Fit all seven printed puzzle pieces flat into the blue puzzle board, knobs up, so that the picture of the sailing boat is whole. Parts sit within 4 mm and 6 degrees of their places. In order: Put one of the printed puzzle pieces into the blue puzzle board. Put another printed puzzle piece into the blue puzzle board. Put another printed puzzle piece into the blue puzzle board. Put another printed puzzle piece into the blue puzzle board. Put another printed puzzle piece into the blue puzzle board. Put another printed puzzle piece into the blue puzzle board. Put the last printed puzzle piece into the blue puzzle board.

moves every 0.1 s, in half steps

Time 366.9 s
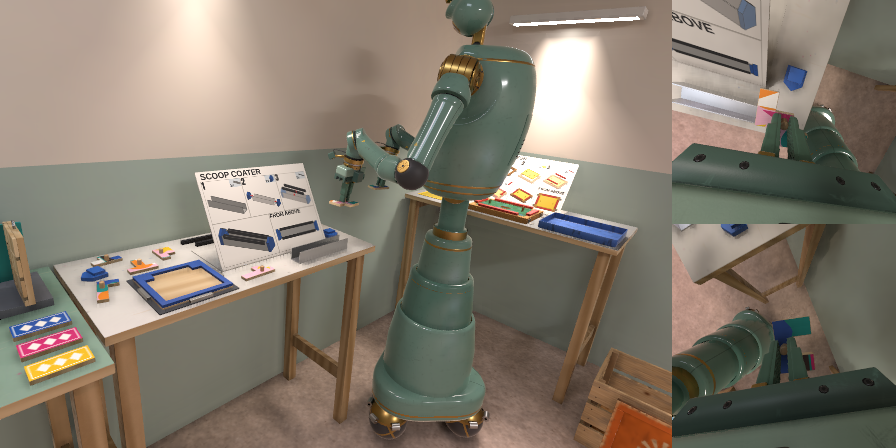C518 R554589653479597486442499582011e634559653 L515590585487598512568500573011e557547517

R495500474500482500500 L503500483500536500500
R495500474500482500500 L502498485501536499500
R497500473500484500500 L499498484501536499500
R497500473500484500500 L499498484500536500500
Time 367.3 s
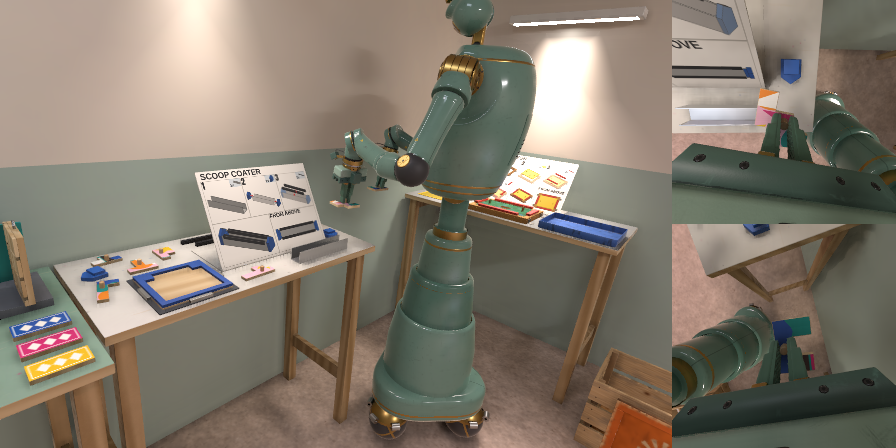C518 R553589648481597483432499573011e632559653 L515590582491598516585499552011e556544511

R497500473500482500500 L499498484500536500500e496490484
R498500474500482500500 L499500484500536500500
R498500474500482500500 L498500483500536500500
R498498474500484500500 L498500483499536501500
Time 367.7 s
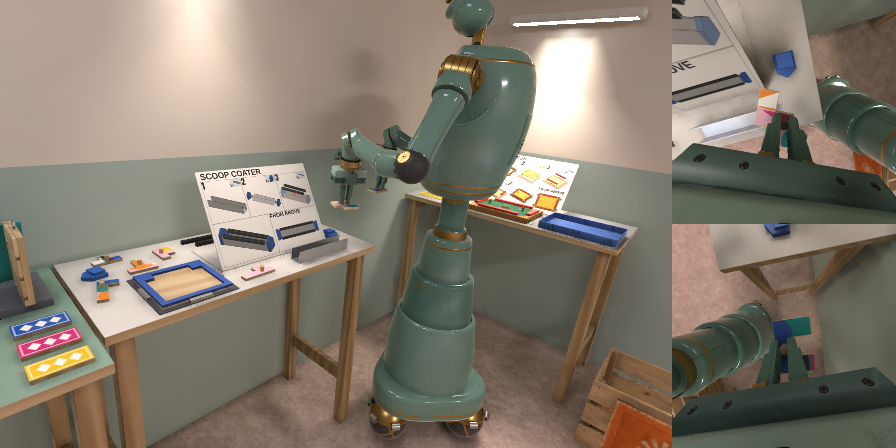C518 R552589642483597481423499564011e630559653 L515590578495598517596500527011e555541507

R497500473500484500500 L496500484500536500500
R497500473499482499500 L496500484500538500500
R497500476499482499500 L496498484500538500500
R497500476500484500500 L496500484500536500500
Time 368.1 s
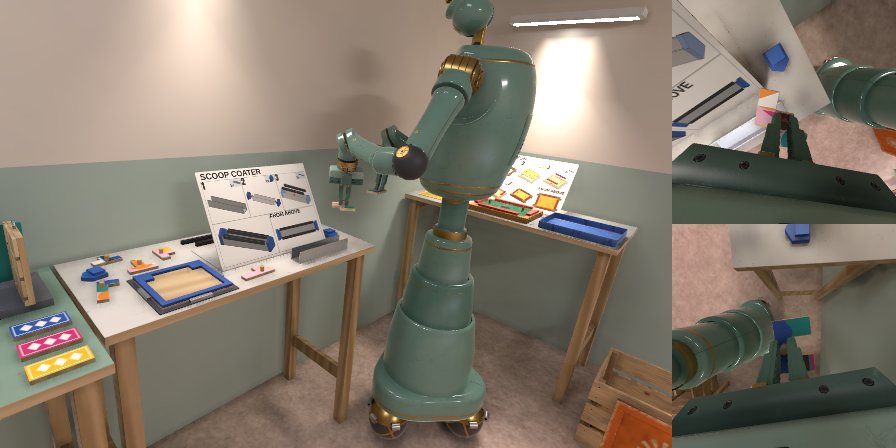C518 R551589636487597479415500553011e628559652 L514590575500598518600500499011e553538504

R498500474499484501500 L496500484500536500500
R497500473499482501500 L496498481500536500500
R497500476500482500500 L498498483500536500500e497494494
R498500477500484500500 L496500484500532500500
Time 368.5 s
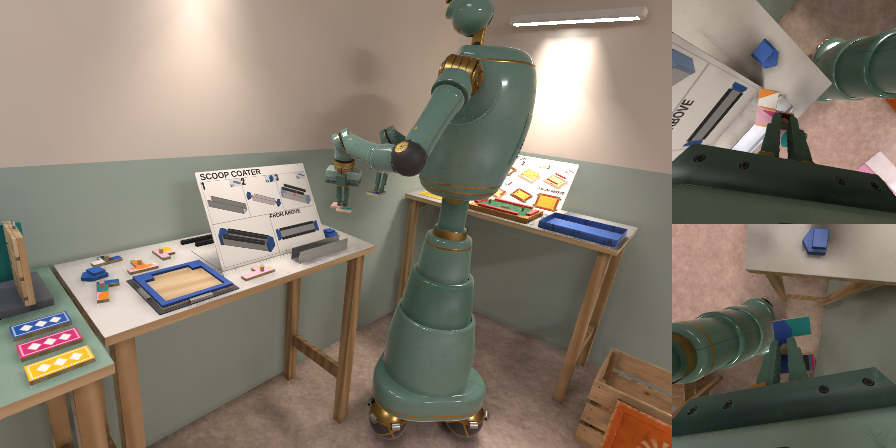C518 R550590631489597477409500542011e625558652 L513590571505598518596500472011e551536502

R498500480500488500500e487498512 L496500487500526500500
R498500486500492500500 L498498491500518500500
R499500493500494500500e491498519 L499498496500512500500
hold
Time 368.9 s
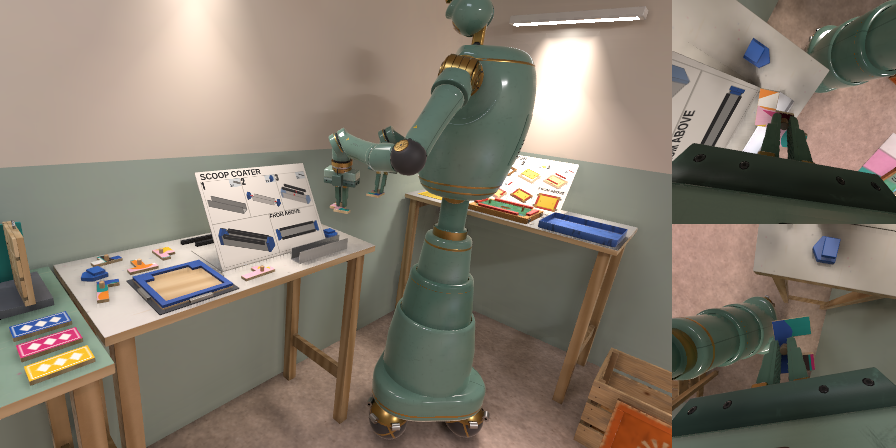C518 R550590627491597477406500535011e623558654 L513590569508598517591500458011e551535502

L500500500500502500500
hold
hold
hold
